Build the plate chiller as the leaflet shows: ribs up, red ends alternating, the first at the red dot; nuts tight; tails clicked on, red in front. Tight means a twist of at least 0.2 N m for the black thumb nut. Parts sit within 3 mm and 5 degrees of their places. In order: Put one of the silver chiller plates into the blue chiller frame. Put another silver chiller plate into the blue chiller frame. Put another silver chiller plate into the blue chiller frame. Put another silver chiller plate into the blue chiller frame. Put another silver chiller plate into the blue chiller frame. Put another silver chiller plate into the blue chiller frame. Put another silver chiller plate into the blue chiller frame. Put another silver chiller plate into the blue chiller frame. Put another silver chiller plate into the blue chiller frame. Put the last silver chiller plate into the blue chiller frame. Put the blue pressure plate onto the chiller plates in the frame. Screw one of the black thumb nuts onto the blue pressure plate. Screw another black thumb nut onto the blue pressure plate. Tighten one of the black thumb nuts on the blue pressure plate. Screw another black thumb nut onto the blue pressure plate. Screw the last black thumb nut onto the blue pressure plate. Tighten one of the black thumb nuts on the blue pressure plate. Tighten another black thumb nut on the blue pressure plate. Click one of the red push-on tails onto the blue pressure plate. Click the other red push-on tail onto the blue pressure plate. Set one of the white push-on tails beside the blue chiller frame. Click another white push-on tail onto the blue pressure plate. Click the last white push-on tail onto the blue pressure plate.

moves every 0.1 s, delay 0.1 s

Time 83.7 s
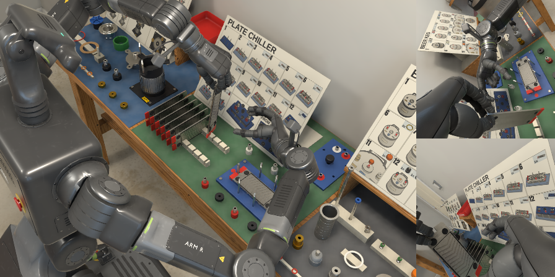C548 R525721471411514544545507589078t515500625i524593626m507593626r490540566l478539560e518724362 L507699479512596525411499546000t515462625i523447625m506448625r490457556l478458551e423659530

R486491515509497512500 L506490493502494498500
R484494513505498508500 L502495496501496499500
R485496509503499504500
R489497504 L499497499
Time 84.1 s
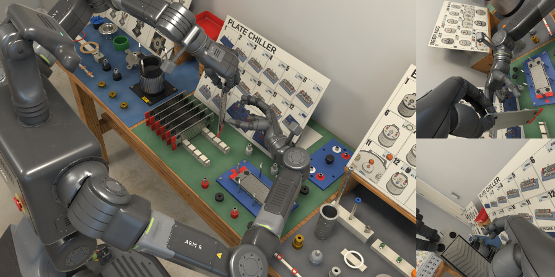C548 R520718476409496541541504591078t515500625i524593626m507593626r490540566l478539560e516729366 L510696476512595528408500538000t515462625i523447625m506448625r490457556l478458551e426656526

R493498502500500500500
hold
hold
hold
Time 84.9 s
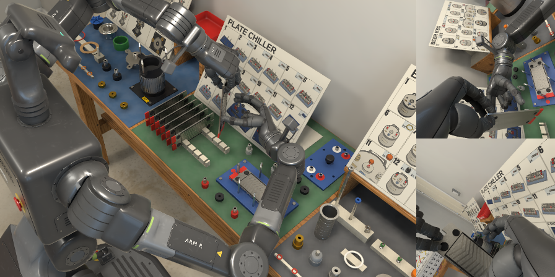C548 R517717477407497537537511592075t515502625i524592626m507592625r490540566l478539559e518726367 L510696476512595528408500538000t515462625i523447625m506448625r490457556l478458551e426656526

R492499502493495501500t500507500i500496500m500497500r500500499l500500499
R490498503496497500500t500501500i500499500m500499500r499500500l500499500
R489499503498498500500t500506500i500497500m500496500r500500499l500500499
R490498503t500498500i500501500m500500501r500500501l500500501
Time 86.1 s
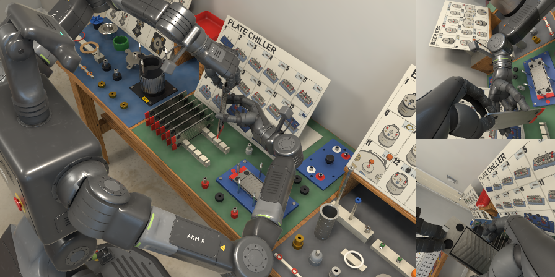C548 R512717477405499531530519593070t515504625i524590626m506590625r490540566l478539560e519724368 L510696476512595528408500538000t515462624i524447625m507448625r490457556l478458551e426656526

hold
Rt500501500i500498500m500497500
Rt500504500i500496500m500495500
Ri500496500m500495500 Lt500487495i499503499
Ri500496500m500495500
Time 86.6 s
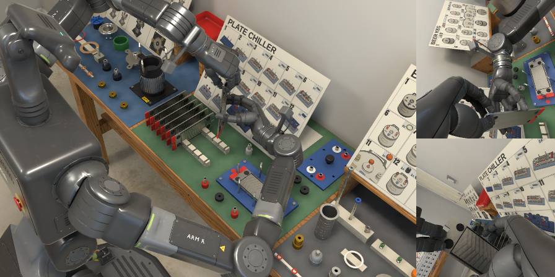C548 R512717477405499531530519593064t515507625i524586626m506586625r490540566l478539560e519724368 L510696476512595528408500538000t515462624i524446625m507448625r490457556l478458551e426656526

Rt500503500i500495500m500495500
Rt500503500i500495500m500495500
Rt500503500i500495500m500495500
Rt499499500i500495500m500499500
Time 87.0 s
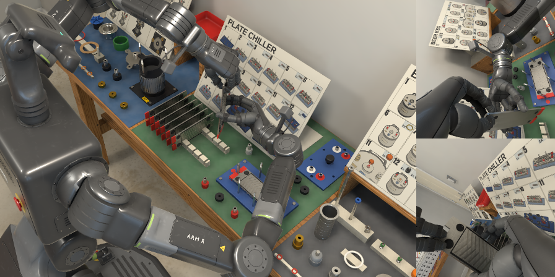C548 R512717477405499531530519593057t516509625i524582626m506581626r490540566l478539560e519724368 L510696476512595528408500538000t516462624i524446625m507448625r490457556l478458551e426656526

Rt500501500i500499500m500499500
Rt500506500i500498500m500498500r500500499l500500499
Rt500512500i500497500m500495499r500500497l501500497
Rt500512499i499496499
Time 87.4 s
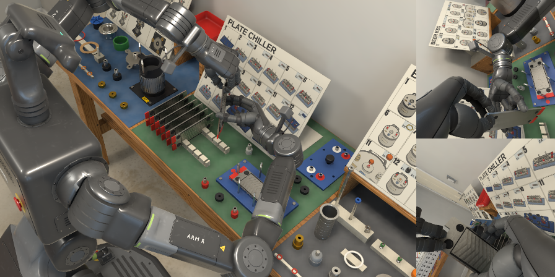C548 R512717477405499531530519593056t515510625i524581626m506580626r490540565l478539559e519724368 L510696476512595528408500538000t516462624i524446625m507448625r490457556l478458551e426656526

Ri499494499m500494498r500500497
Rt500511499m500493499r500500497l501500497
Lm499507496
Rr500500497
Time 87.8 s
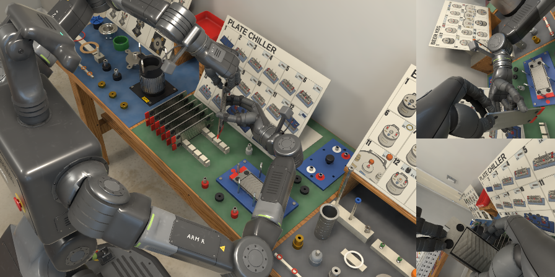C548 R512717477405499531530519593055t515510625i523580625m507580625r490540561l479539555e519724368 L510696476512595528408500538000t516462624i524446625m507448625r490457556l478458551e426656526

Rr500500497l500500498
Lt500490497i499503499m499505497
Rr500501497l500500498 L499496500t500497499i500501500m500502499
L498491500t500501500i500499500m500499500
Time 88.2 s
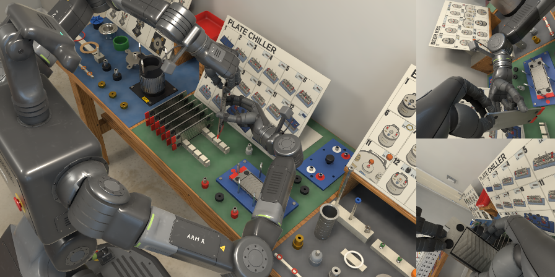C548 R512717477405499531530519593055t515510625i523580625m507580626r491540559l479539553e519724368 L511696476512595528408500538000t516462624i524446625m506448625r490457556l478458551e426656526

L498484500t500501500i500499500
R498499499499500499500r499501499l500501499e503496499 L498478499t500502500i500498500m500498500
R500500497498500496500e504492496 L498478499t500503500i500497500m500497500
R503502494496501492500 L497481500t500505500i500495500m500492500r500501502l500500502
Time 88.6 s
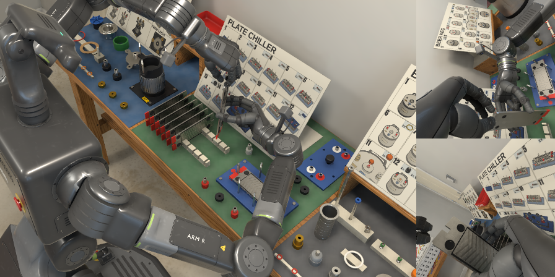C548 R512717476405501531531520593055t514510624i523580625m507580626r490541557l479540552e520723367 L510688476512595528408500538005t516464624i524444625m506446625r490457556l478458551e425653525

R506505491494502488500t503511499i500495500r500501499l500501499 L491488503500502500500r500502506l501502505
R508507488493503485500 L483496507499504501500i500497500r500502505l501504505
R508507487492503483500 L474500511498507502500r500503505l500501504
R508507487492503483500 L468500514497509502500t499500500r500502503l500500502
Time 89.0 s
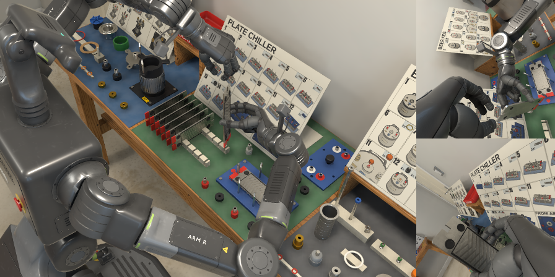C548 R516721472409523533538522590055t515510624i524580625m507580626r490542556l478541551e521716362 L505686478512596526410500544014t516468624i524439625m506439625r490460561l478461556e421654529

R507508487492503483500 L465500516497510502500r500501503l500500502e471511522
R507508487492503483500 L463502516496511502500l501501503e468513522
R507507487492503482500 L464509514496511503500r500500502e469517521
R507507488491503482500 L465517512497510503500r500500502
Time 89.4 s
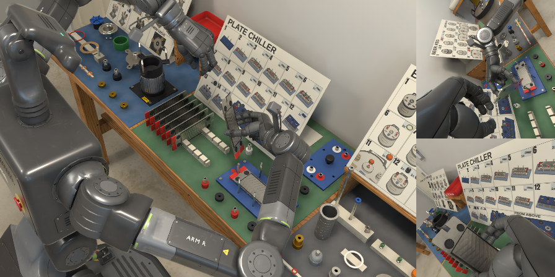C548 R519726467419548533548522585055t516510624i524580625m507580626r490542556l478541551e522710356 L491687484513597520418500557014t515468624i524439625m506439625r490461564l479461559e408660538

R507508488491503483500 L471524510497509503500r500499501
R507508488491503483500 L478529508498508502500r500499501
R507508488492503483500 L485533505498506502500
R507508488492503483500 L489535502498505501500
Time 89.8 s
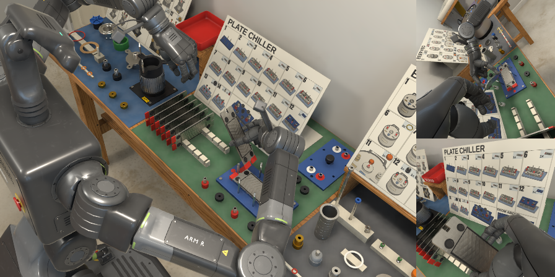C548 R523731461435570529556519580055t516510624i524581625m507580626r490542556l478541551e522704352 L481699487512598515425499566014t515468624i524439625m506439625r491460566l479461559e399669544

R506509487492503483500 L492536501498504501500e491520506
R506509487492503483500 L492537501499504501500e491518505
R506509488491503483500 L492537500499504501500
R506509488491503482500 L492537500499504501500
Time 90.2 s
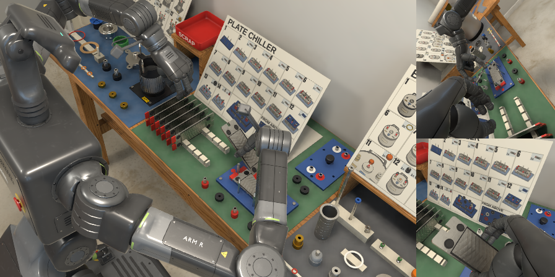C548 R527736456455587522564514576055t516510624i524580625m507580626r490542556l478541551e522701349 L478715487512599512429500570014t515468624i524439625m506439625r491460566l479461559e395678546

R507510488492503482500 L493537501499504501500
R507510488492503483500 L493538501499503501500
R506510488491503483500e501495500 L494538499499503501500
R506509489491503483500 L494538499499503500500
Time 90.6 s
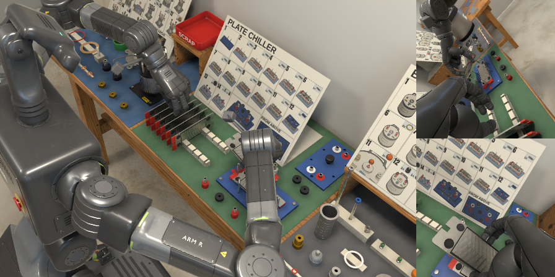C548 R531742451479597512570506571055t516510624i524580625m507580626r490542556l478541551e522699348 L476731487510599510432500574014t515468624i524439625m506439625r491460566l479461559e393687547

R506509490492502484500 L495537500499503500500e496516500
R504510491494502487500 L496535501
R502514494495502490500t499511499m499494498r500501500l500501500 L498529501
R502519496496501493500 L499525500
